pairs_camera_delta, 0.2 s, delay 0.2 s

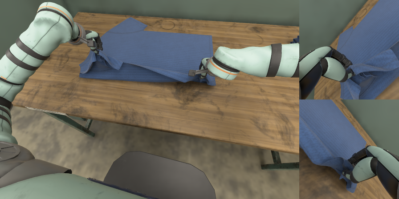R 212 -96 541, 5 48 88, 17 -87 46, 2, tips 12 35 102, 17 49 104, 4 50 104. L -206 -192 536, 4 48 88, -18 87 -47, 0, tips 12 -36 103, 17 -48 105, 3 -47 104. Base. Head 14 52. Camera 513, -4 -48 -88

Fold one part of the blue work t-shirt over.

R: position x=+4 y=-11 z=+10 rotation rx=+0.6 ry=+5.9 rz=+10.9 grip=-2 thumb thumb_x=+3 thumb_y=+10 thumb_z=-4 index index_x=-1 index_y=-7 index_z=-2 middle middle_x=+0 middle_y=-3 middle_z=-1 | L: position x=+7 y=-28 z=+26 rotation rx=-0.2 ry=-2.0 rz=-3.7 thumb thumb_x=+5 thumb_y=-26 thumb_z=-14 index index_x=+0 index_y=+19 index_z=-9 middle middle_x=+1 middle_y=+8 middle_z=-4 | base forward=+0 left=+0 turn_left=+0.0 | head pan=-0.1 tilt=+0.0
